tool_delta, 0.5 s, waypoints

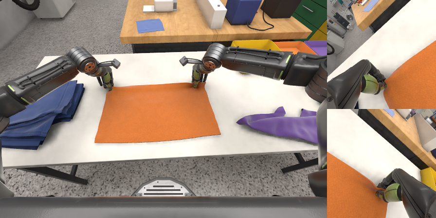R 156 491 490, 0 99 -14, -3 14 99, 0, tips 16 38 126, 23 51 126, 3 49 125, -12 47 122, -27 49 109. L -256 491 473, 0 99 -13, 3 -13 -99, 0, tips 15 -37 125, 21 -50 126, 4 -48 125, -13 -47 121, -28 -49 109. Base. Head 0 55. Camera 513, 0 82 57, 100 0 0

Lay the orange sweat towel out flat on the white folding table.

R500507500496500500500t499503498i498504500m501507500r500509500l499510500 L500494500503500500500t500499499i500495500m500492500r500489501l500492500 B501500501 E498500
